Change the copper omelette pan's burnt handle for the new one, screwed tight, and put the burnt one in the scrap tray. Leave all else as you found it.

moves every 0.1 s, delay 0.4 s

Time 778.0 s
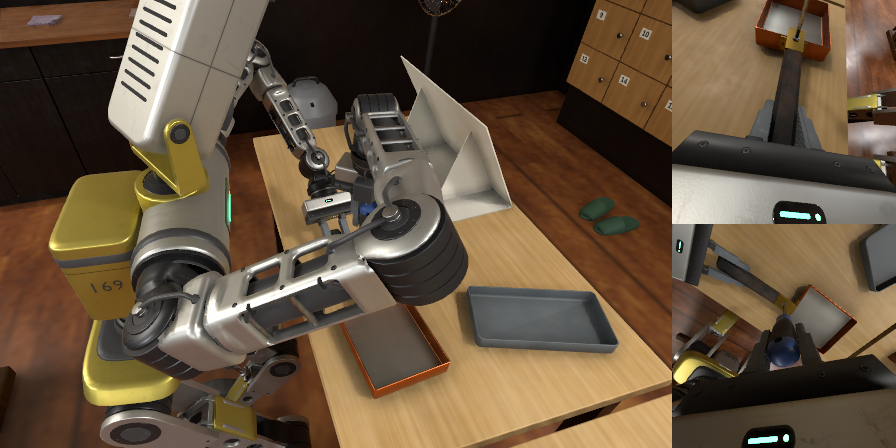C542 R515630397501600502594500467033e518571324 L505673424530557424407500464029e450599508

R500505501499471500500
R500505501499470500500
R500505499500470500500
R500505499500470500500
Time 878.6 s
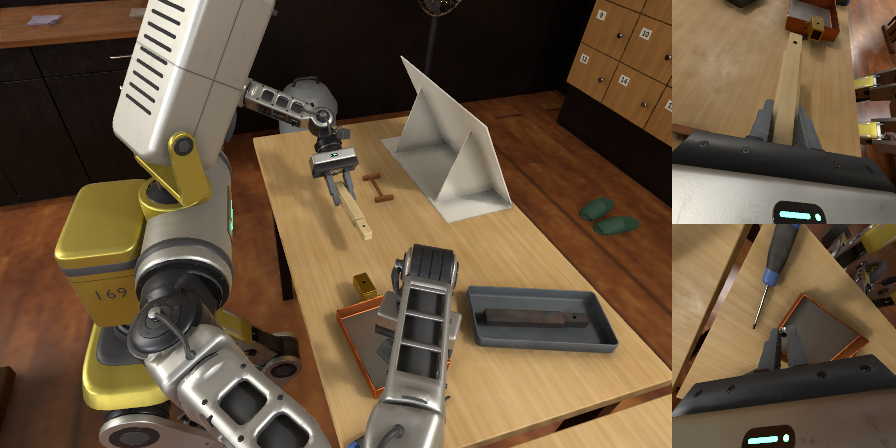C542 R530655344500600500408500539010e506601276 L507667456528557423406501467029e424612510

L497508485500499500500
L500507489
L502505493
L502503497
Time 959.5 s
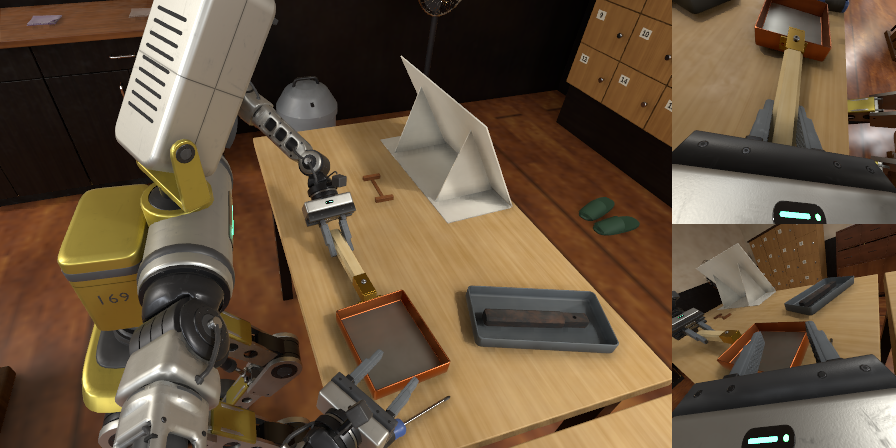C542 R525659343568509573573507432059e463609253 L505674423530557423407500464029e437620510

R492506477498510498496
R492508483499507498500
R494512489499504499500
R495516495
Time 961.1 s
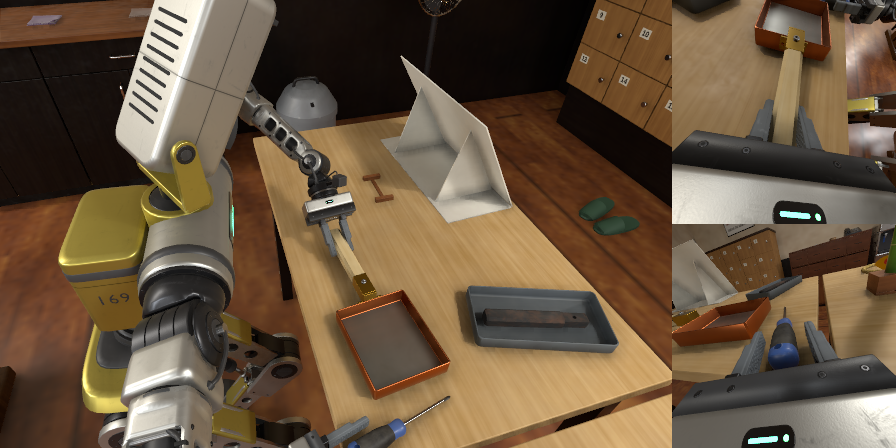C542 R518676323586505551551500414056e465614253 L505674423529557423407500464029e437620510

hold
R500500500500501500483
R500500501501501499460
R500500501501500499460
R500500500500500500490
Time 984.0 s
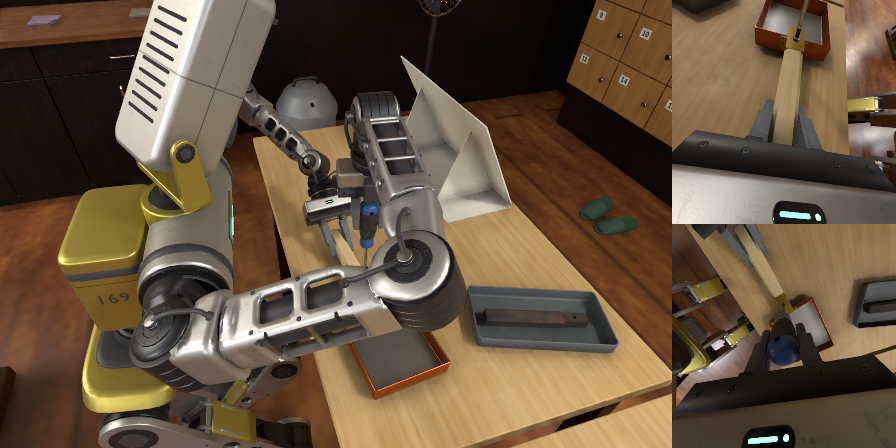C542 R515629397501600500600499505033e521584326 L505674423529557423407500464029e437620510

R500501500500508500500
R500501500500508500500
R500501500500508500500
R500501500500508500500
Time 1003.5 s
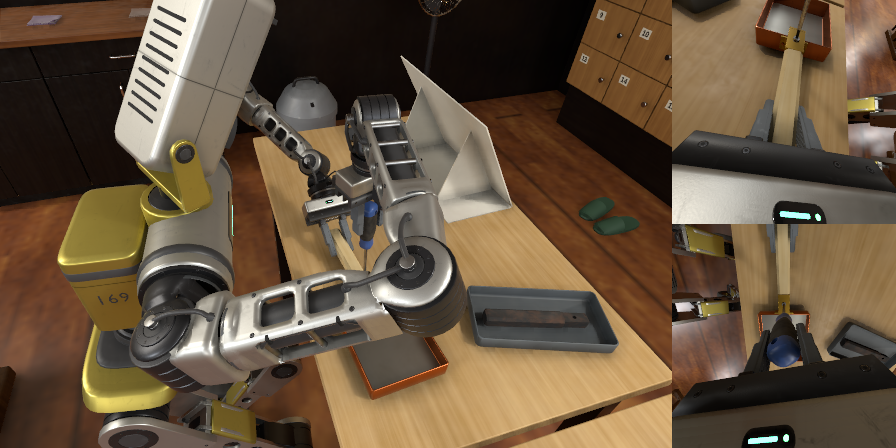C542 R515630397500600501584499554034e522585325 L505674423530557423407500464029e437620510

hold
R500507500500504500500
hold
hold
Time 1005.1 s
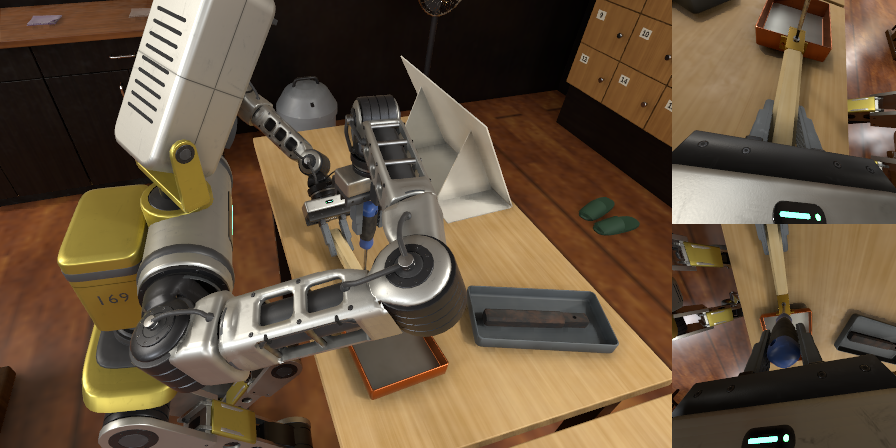C542 R515630397501600501590499543034e522585325 L505674423530557423407500464029e437620510

R501508499500506500500
R500508501499506499500
R500500500500499500500 L500500500
R501500500500498501500
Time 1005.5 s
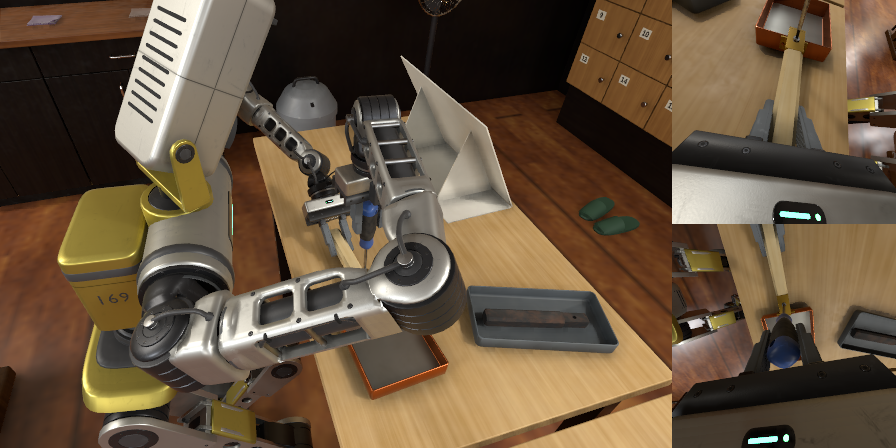C542 R515630397500600501592499538033e522584325 L505674423530557423407500464029e437620510

hold
hold
hold
R500498500
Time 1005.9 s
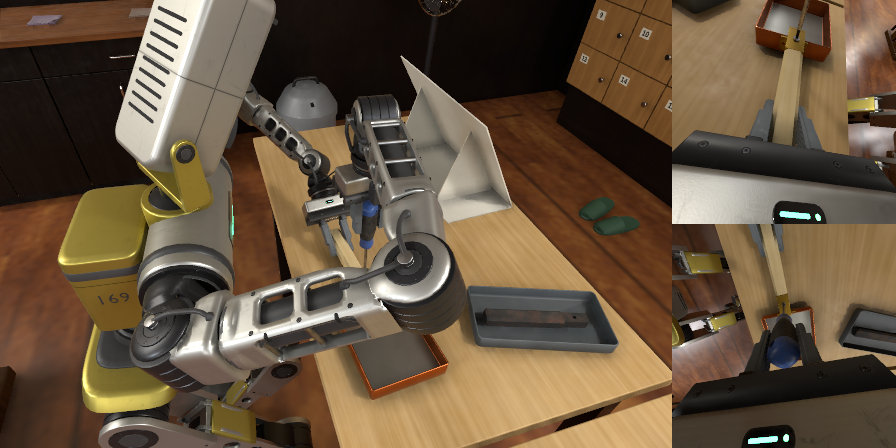C542 R515630397500600501593500537033e521584325 L505674423529557423407500464029e437620510

R500495500
R500491500
R500488500
R499491500
R500495500 L500500501
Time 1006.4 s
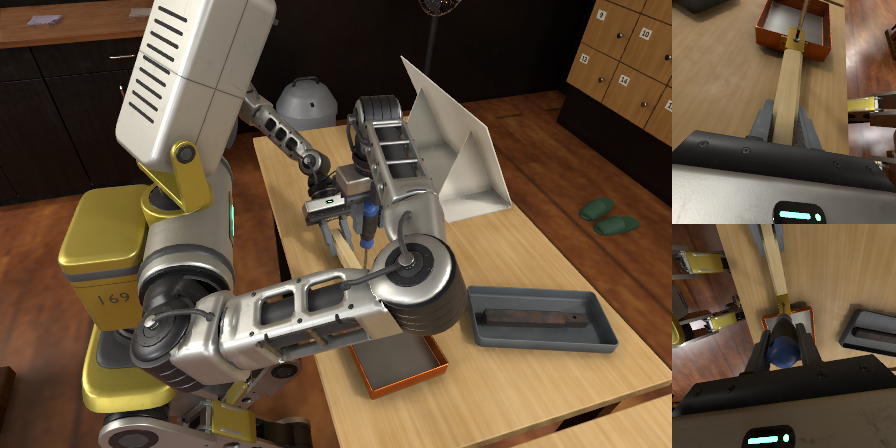C542 R515630397500600501593500537033e522585325 L505674423529557423407500464029e437620510

L499500502
hold
L499500502
hold
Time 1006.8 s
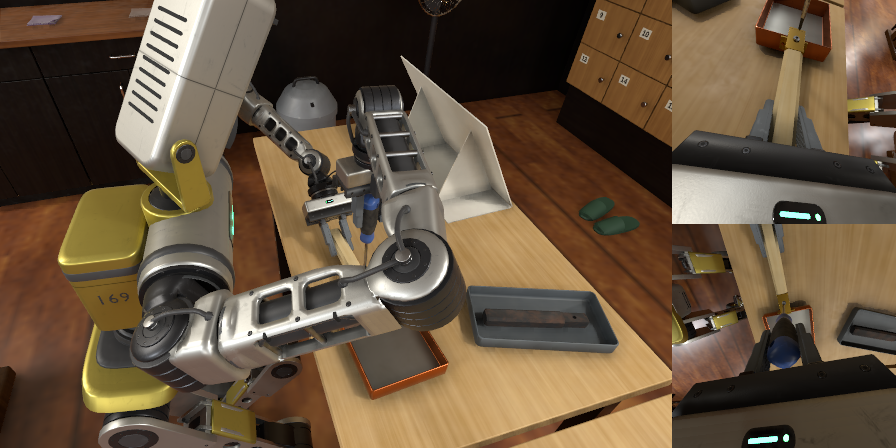C542 R515626397500600501593500536033e521583325 L505674423529557423407500464029e437620510

hold
hold
L500500501500500500533
hold
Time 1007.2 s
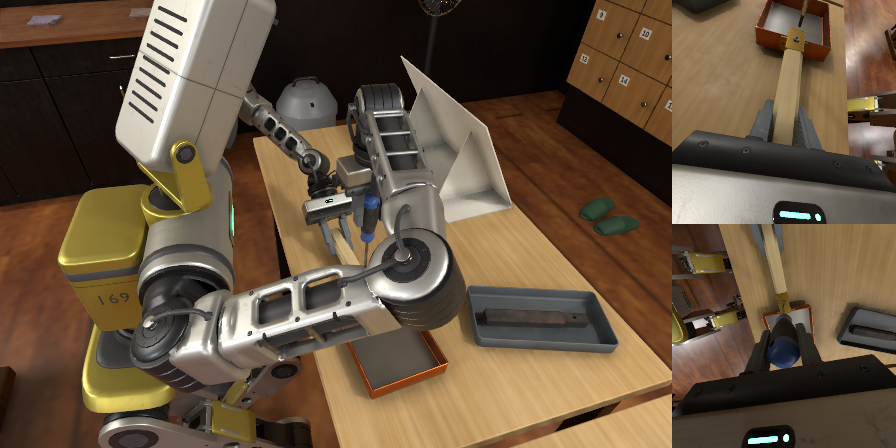C542 R516626397500600501593500536033e521583325 L505674424529557423407500464029e437620510

hold
hold
L499498500
L499493501
R500498501501502501500 L499486502
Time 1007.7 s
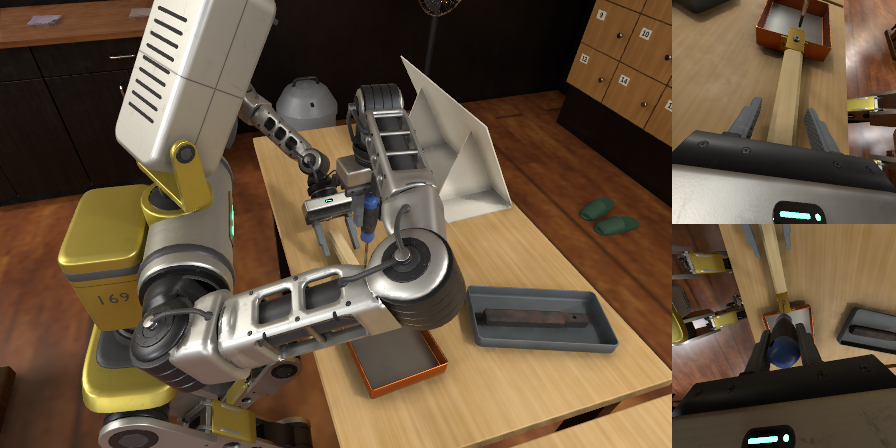C542 R515626397500600501593500536033e521583325 L505674424529557423407500464062e436620510

R499495502503504502500 L499480503
R498493504505507503500 L501474505
R497493507506509504500 L502470505500501500500
R499494510507511505500 L504466508500503500500
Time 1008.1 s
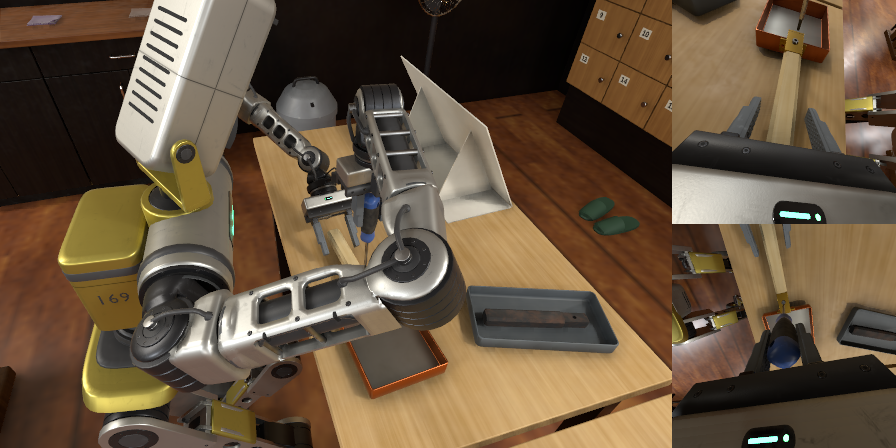C542 R515626397499600501593500536033e521583325 L505672424529557423407500464062e436620510

R501495512507512506500 L505462510500504500500
R501495513507512506500 L507460512500504500500
R500496514507511505500 L509460512500504500500
R501496514508511505500 L510460511500504500500
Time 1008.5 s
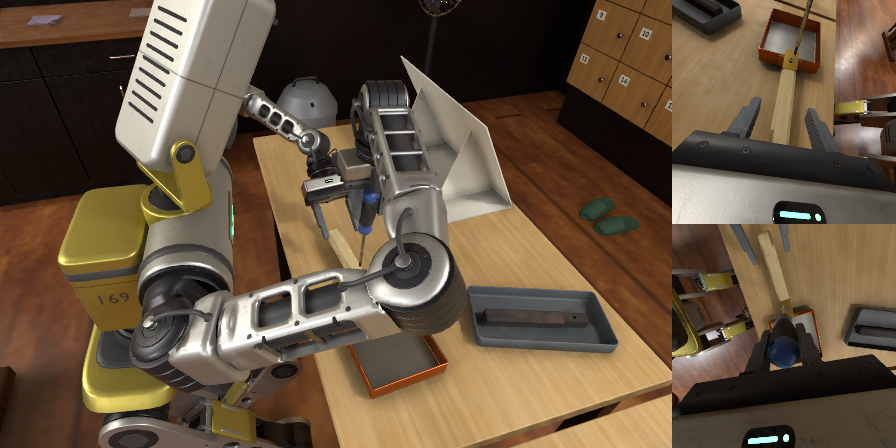C542 R515623399495599509597503525033e521583324 L505660426529557423406500465062e432617511

R503497515508512506500 L510461509500503500500
R503497516508512506500 L509464506500503500500
R501496519507511505500 L508467504
R502497520507511505500 L508469503
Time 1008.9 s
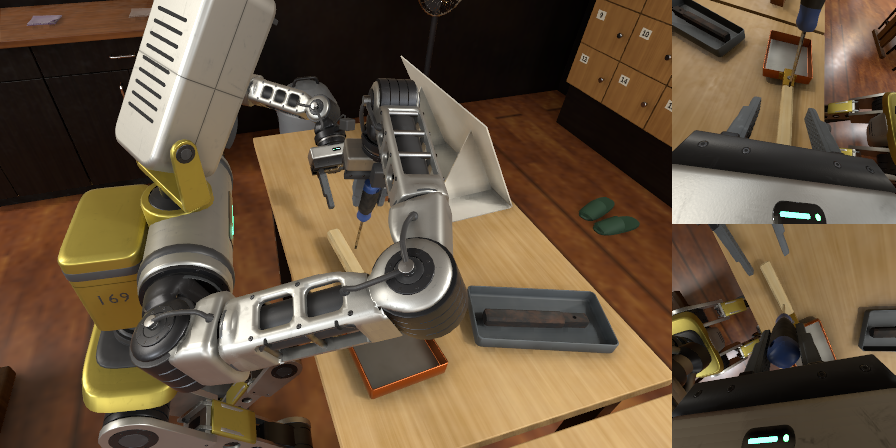C542 R515621405490597521599509509033e521584323 L509643432524557422404500471062e432615511

R503498520508511505500 L509470503e513492499
R504498521508512505500 L509475501
R503498522508512505500 L506483500
R504499521506510505500 L504493498
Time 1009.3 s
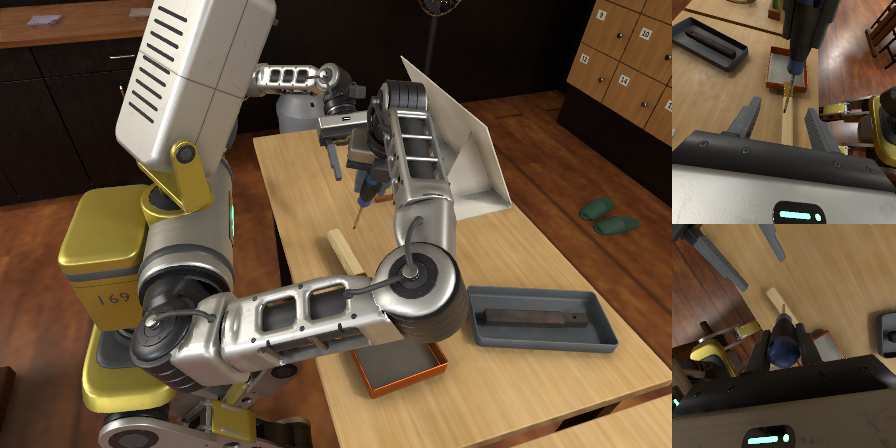C542 R516620413486593534598517493033e522586324 L512627434521558421403500474062e438613511

R504499515505507504500 L503500495
R502499509503504502500 L503506491
L503509487
L504511485
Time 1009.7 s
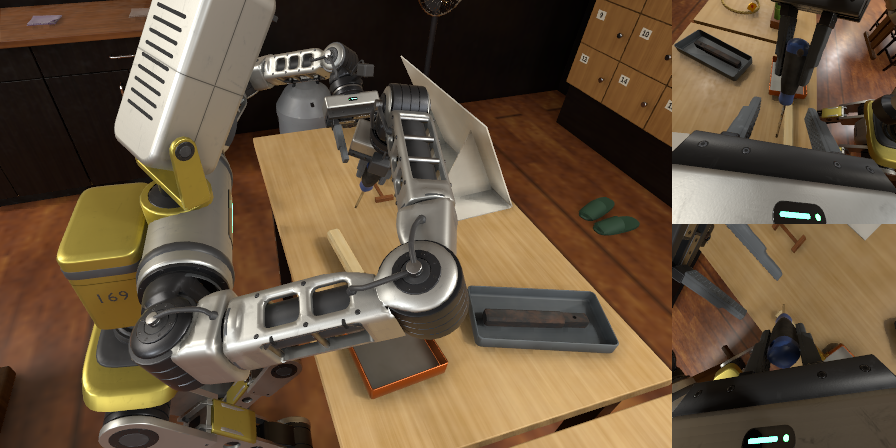C542 R518619422486588546594526478033e523587326 L515618435521558421403500474062e443611510

L504511485
L504509487
L503506491
L501504495
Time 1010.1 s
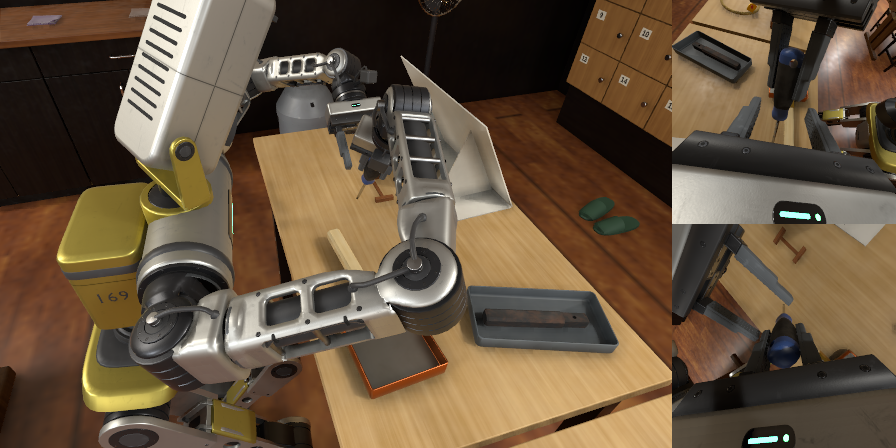C542 R518619425486586550592529475033e523588327 L517620430521557421403500474062e446611510

L500502498
hold
hold
L502499500499500500482
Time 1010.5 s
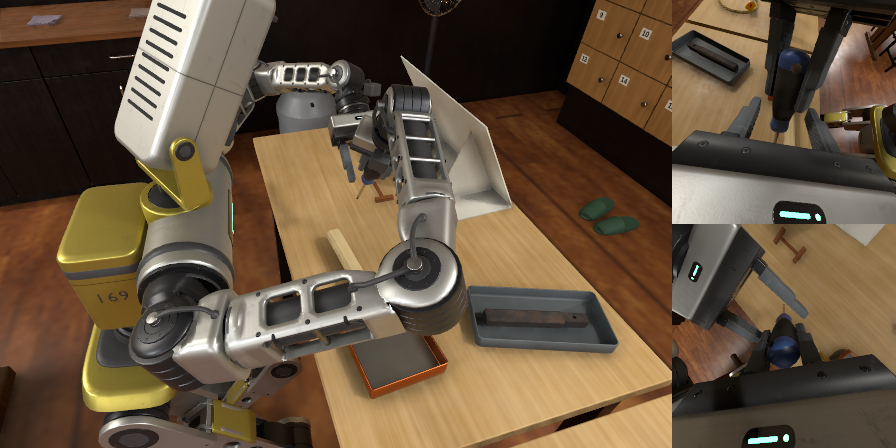C542 R518619425486586550592529475033e523588327 L518624426521557421403500474062e449612509

L503498499499500500460
L502498499500500500460
L500499500501500500467
L500499500
hold
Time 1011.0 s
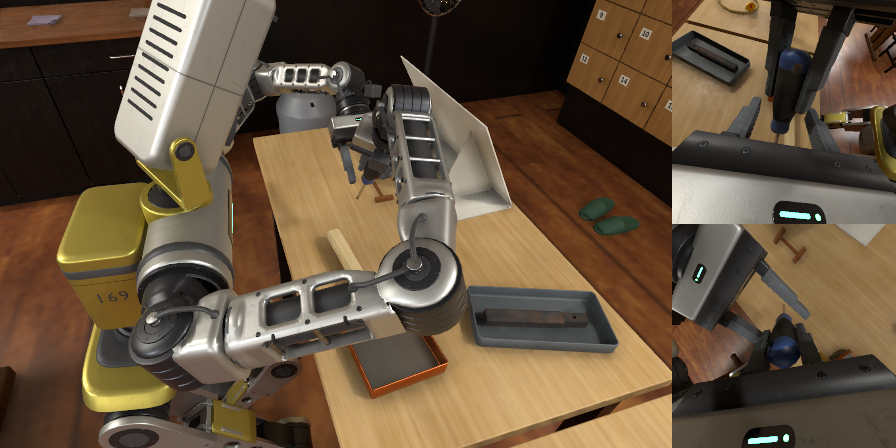C542 R518619425486586550592529475033e523588327 L519624425521557421403500474049e450612509

hold
hold
hold
R500501500500500500525
hold
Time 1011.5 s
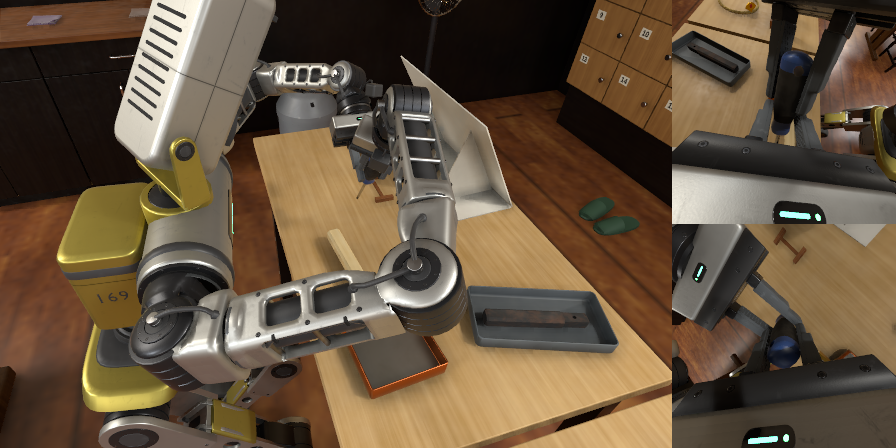C542 R519619425486585550592529475033e523588327 L519624425521557421403500474030e451612509

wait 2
R500497499
R501491496
R503484491
R504478487
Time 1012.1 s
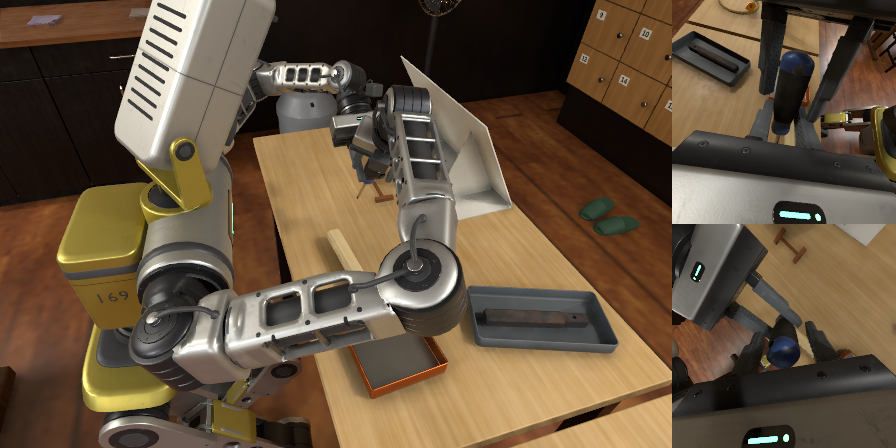C542 R518619425486585550592529475058e523588327 L519624425521557421403500474030e451611509

R504475485
R503474484
R503475479500498499530
R503479472500495497500
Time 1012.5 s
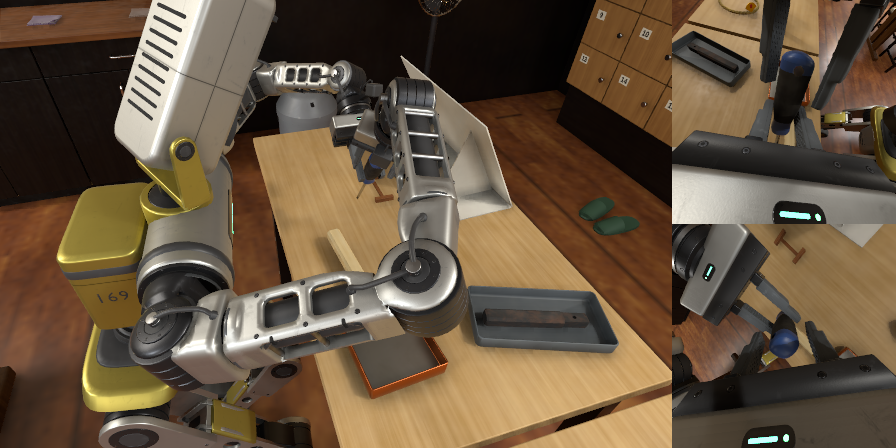C542 R519614423486585550592529475058e523587326 L519624425521557421403500474030e451611509

R503485468501492495540
R502491468501491495522
R502496472501491495500
R502499479501493496500
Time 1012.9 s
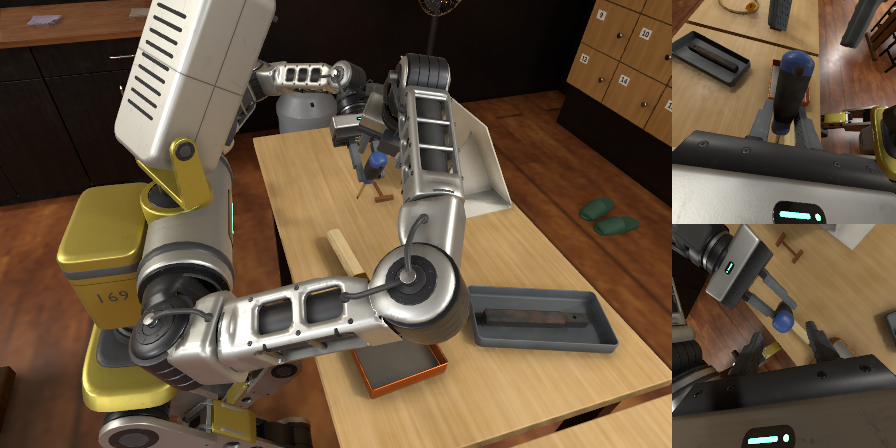C542 R521603414487585550593528477075e521583321 L519624425521557421403500474030e451611509

R501500488501495498500
R500500495500498499500
hold
hold
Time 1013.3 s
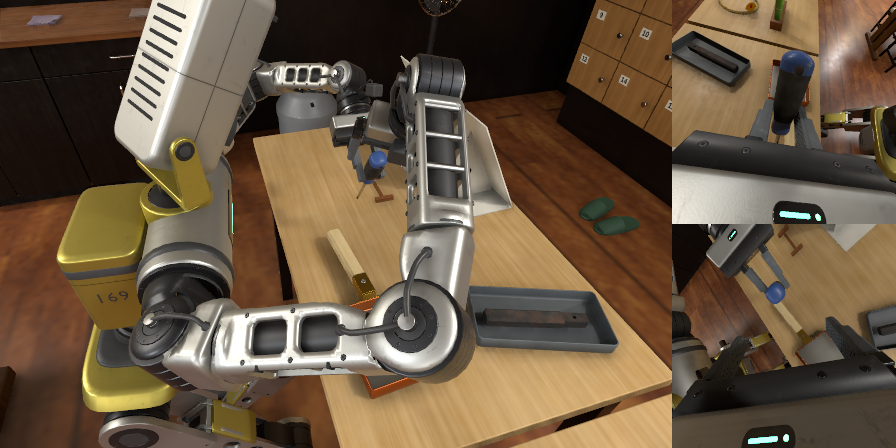C542 R522600401487585550597521489110e520585311 L519624425521557421403500474030e451612509

hold
L500500502499497502500
L500500505499493504500
L500500507498488505500
L500501508498485507500
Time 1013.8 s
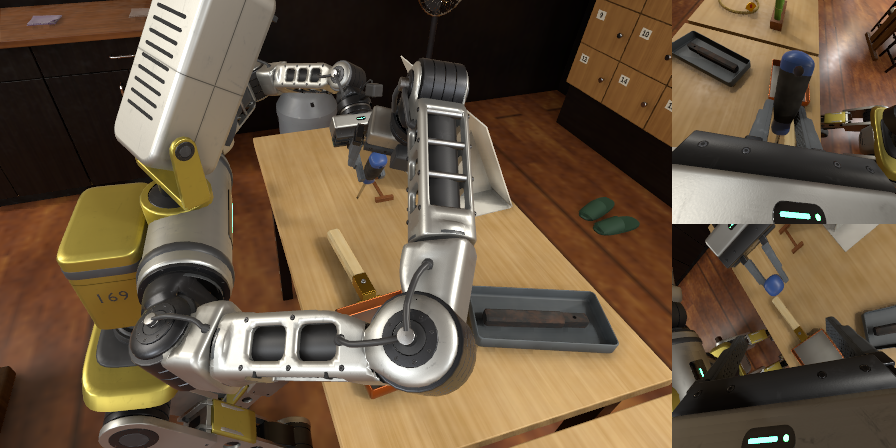C542 R522600399487586550598520492110e520586308 L519624425521557421403500474030e451611509

L499501509498484508500
L499501510498484508500
L499502511498484508500
L499503511498484509500
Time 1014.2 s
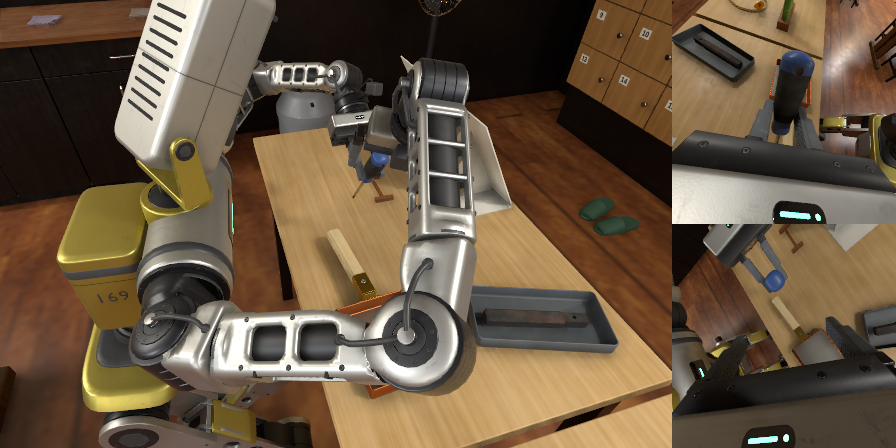C542 R522600399487586550598520492110e520586308 L519624427526557422407495465030e448611509

L498504513498484509500
L498504515498484508500
L498505516498484508500
L497506516498484508500
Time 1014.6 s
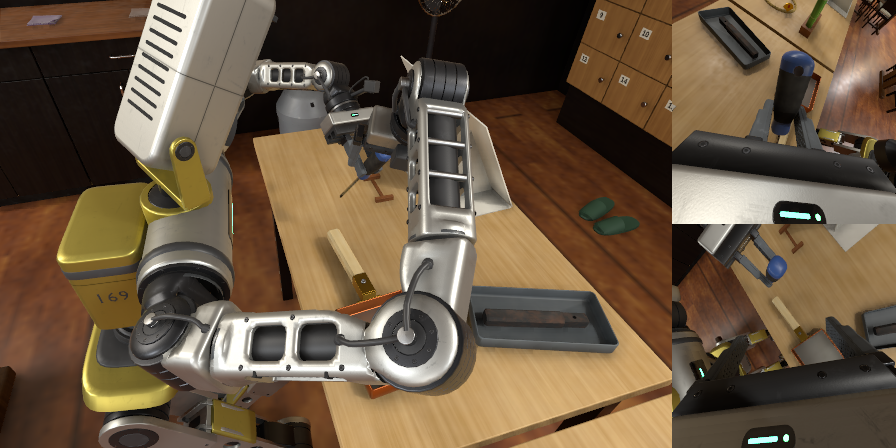C542 R522600399487586550598520492110e520586308 L519624431537559428419483444030e441611510

L497507518498483508500
L496507518498484508500
L496507519498484509500
L496508519498484509500
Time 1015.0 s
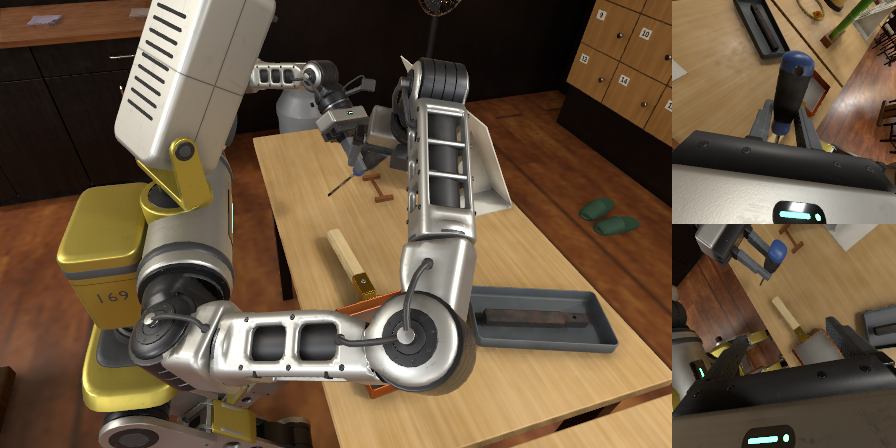C542 R522600399487586550598520492110e520586308 L518626437546562437438471427030e435611511

L495509519498484508500
L494510519499484508500
L494510519499484508500
L494509519498484508500
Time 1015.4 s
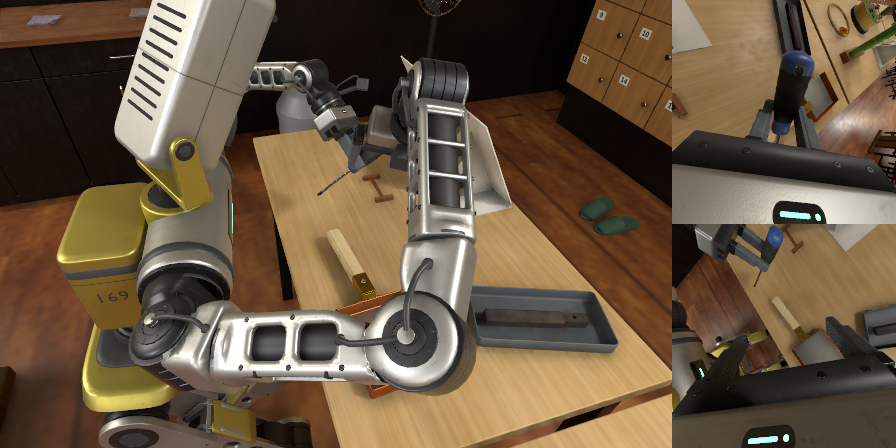C542 R522600399487586550598520492110e520586308 L516629445553566447462463416030e428611510

L494510518498484509500
L493510517498484509500
L493510515498484508500
L492509514498484508500
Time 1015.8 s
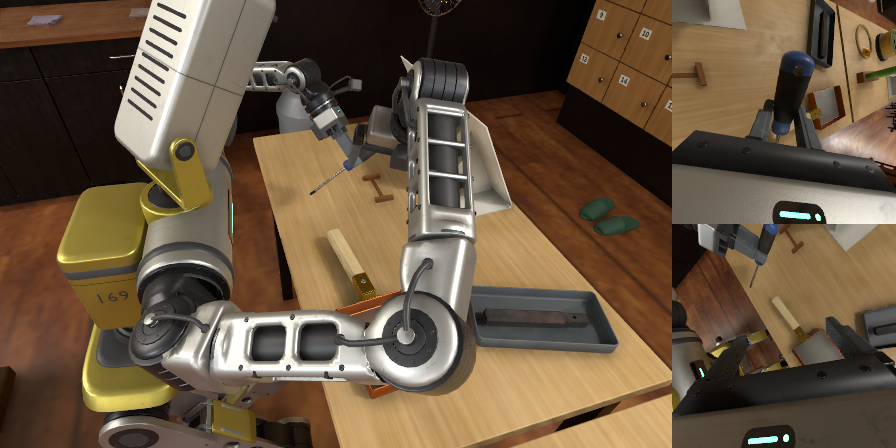C542 R522600399487586550598520492110e520586308 L514634453556572458488457410030e422612510

L492510514498484508500
L491510514498484508500
L490511513498484509500
L490512513498484509500
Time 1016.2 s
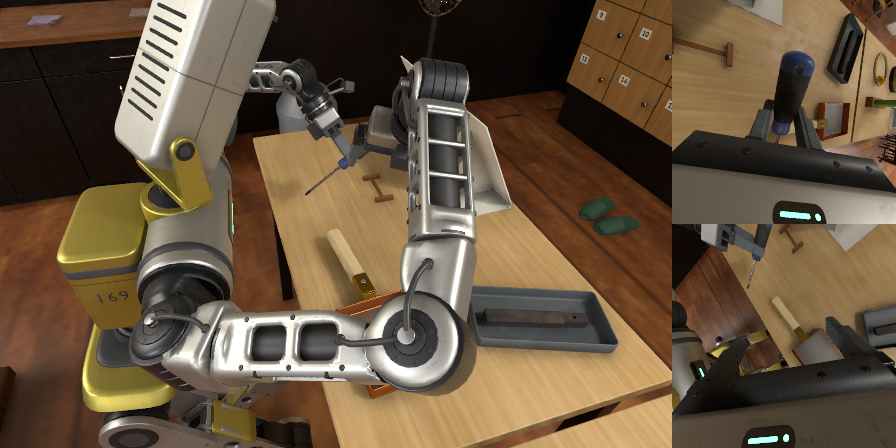C542 R522600399487586550598520492110e520586308 L511638461555578469515455412030e418612509

L489512514498483508500
L487512514498483508500
L487513513498484509500
L488513512498484509500
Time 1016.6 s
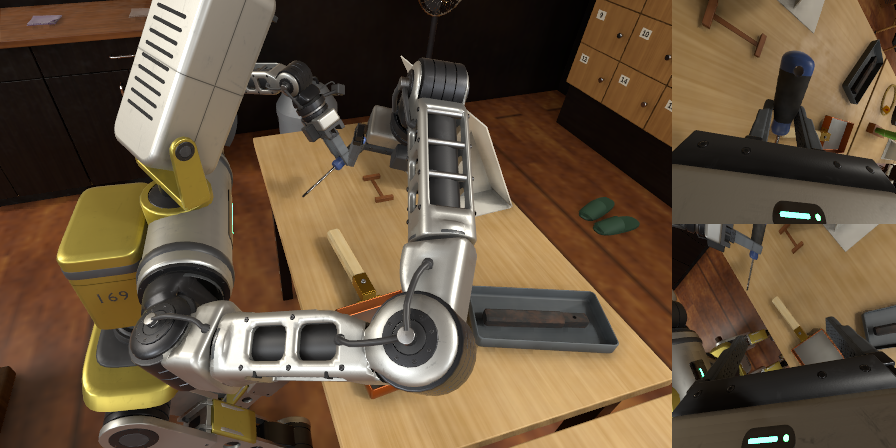C542 R522600399487586550598520492110e520586308 L507642467551584480542456421030e416612509

L487513512498484508500
L487514511498484508500
L488514509498484508500
L489515507498484509500
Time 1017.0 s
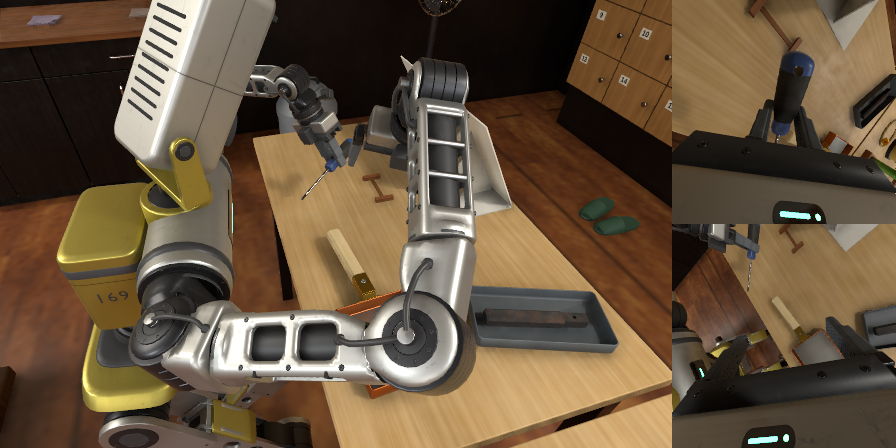C542 R522600399487586550598520492110e520586308 L502648472544589489565460435030e413611508

L489515506498484509500
L490515505498484508500
L491515503498484508500
L491516502498484508500
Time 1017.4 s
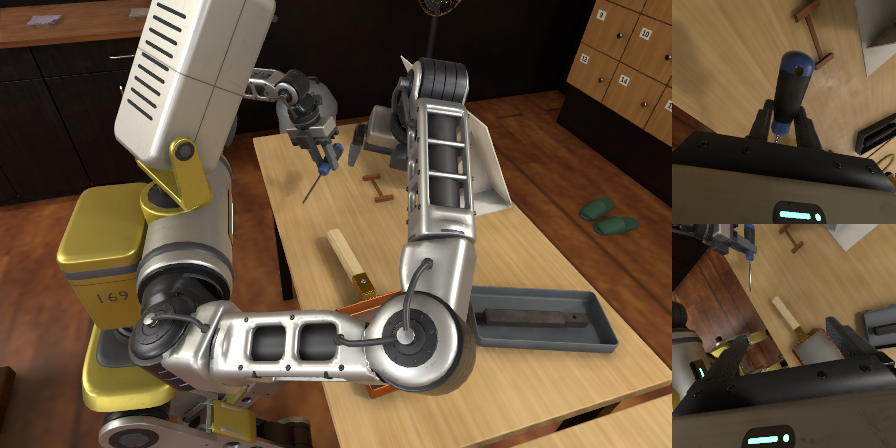C542 R522600399487586550598520492110e520586308 L497654477535594496583467455030e412611507

L492518501498484509500
L492519500498484509500
L493518500498484508500
L494516500498485508500
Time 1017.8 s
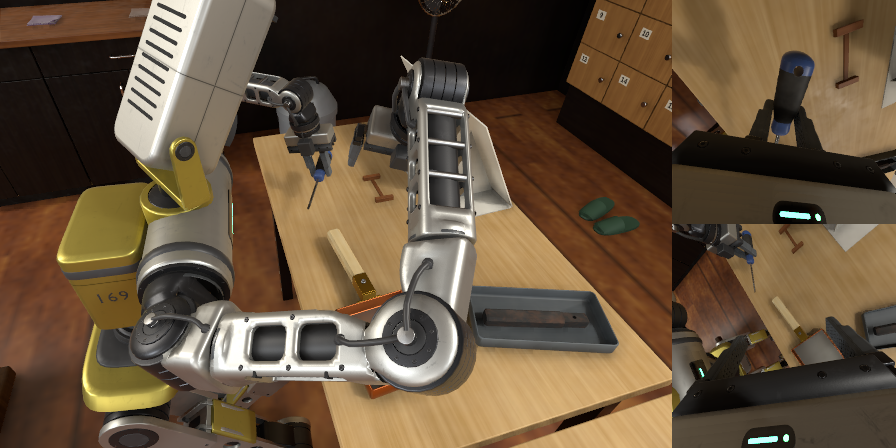C542 R522600399487586550598520492110e520586308 L492661479523597500595478478030e414611508

L496514499498486507500
L497513499498488506500
L498511500499492504500
L499509500500495503500
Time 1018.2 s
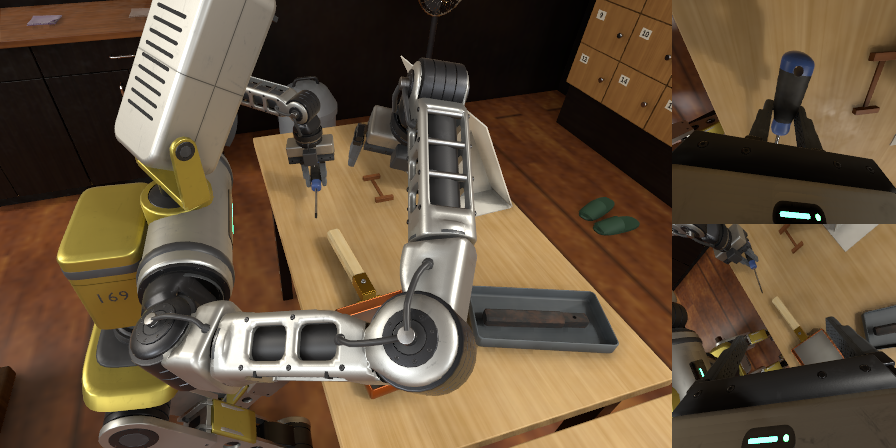C542 R522600399487586550598520492110e520586308 L489669480510599501599490502030e418611509

L499505499
hold
L500500500
hold
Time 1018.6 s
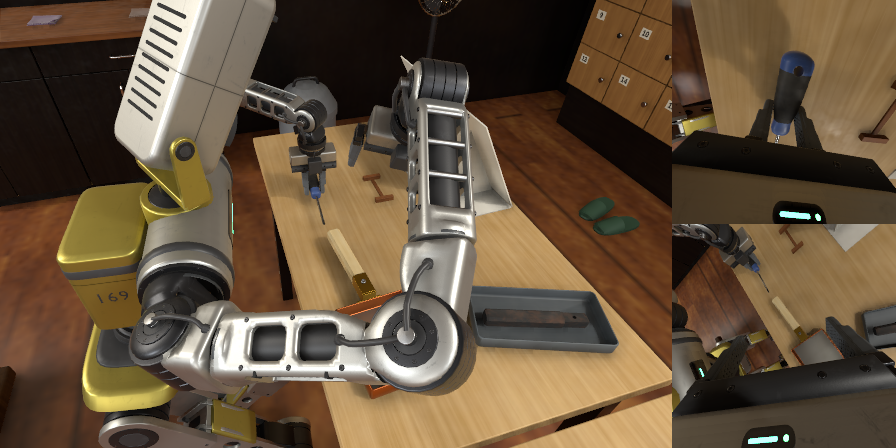C542 R522600399487586550598520492110e520586308 L488675479501600500598499520030e422613510

hold
L500502500
L500504501
L500505501
L500505501
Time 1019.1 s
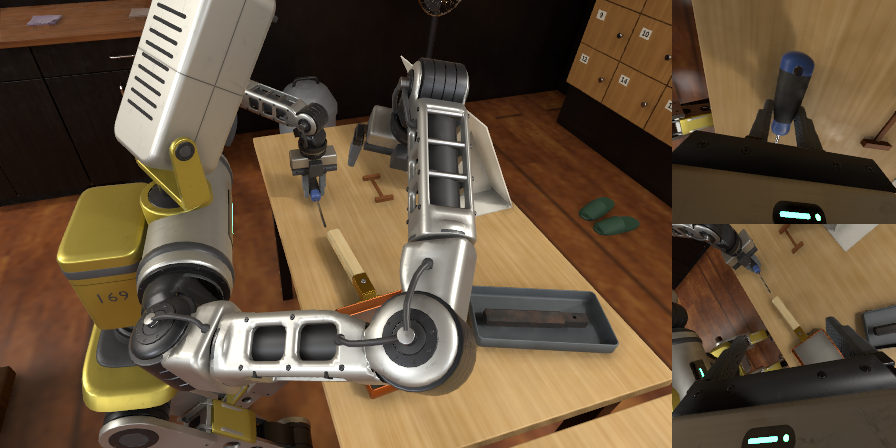C542 R522600399487586550598520492110e520586308 L487676479500600500598500522030e423613510

L500505500
L500504500
L500504500
L500504500
